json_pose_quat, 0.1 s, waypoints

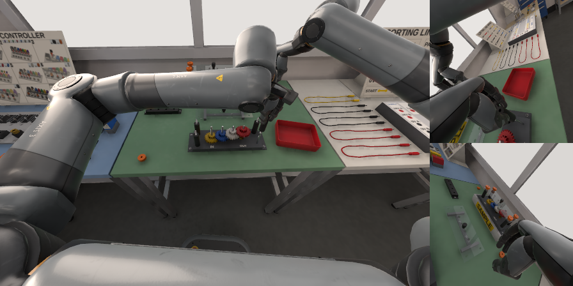R 649 -169 976, -1 0 -100, 83 56 -1, 24, tips 17 27 123, 25 67 124, 6 67 125, -13 40 66. L 471 -137 945, 0 -1 -100, -70 71 0, 11, tips 16 -33 123, 25 -59 125, 6 -61 124, -14 -43 57. Base. Camera 126 4 1242, 62 4 -78, 6 -100 0
{"right": {"position": [0.649, -0.169, 0.976], "rotation": [0.003, -0.468, -0.884, 0.002], "gripper": 0.024, "thumb": [0.017, 0.027, 0.123], "index": [0.025, 0.067, 0.124], "middle": [0.006, 0.067, 0.125], "ring": [-0.013, 0.040, 0.066]}, "left": {"position": [0.471, -0.137, 0.945], "rotation": [0.001, 0.379, -0.925, 0.002], "gripper": 0.011, "thumb": [0.016, -0.033, 0.123], "index": [0.025, -0.059, 0.125], "middle": [0.006, -0.061, 0.124], "ring": [-0.014, -0.043, 0.057]}, "base": [0.000, 0.000, 0.000]}

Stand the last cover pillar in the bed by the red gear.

{"right": {"position": [0.648, -0.168, 0.976], "index": [0.025, 0.066, 0.124], "ring": [-0.013, 0.041, 0.066]}, "left": {"position": [0.471, -0.137, 0.907], "rotation": [-0.001, 0.382, -0.924, -0.004], "gripper": 0.000, "thumb": [0.017, -0.041, 0.121], "index": [0.025, -0.054, 0.123], "middle": [0.006, -0.056, 0.123], "ring": [-0.013, -0.042, 0.056]}}
